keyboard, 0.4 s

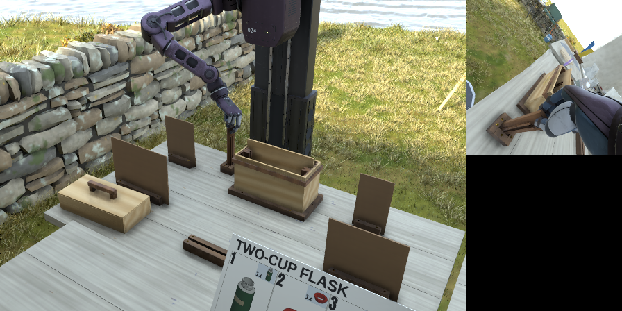R -4 729 1473, -9 99 -14, 84 0 -55, 1, tips 14 33 104, 20 47 106, 5 45 105, -8 33 49, -18 34 44. Base. Camera 893, 0 49 87, 100 -1 0

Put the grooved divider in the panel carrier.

> r20 x1 ring 0 1 -1 little 0 1 -1
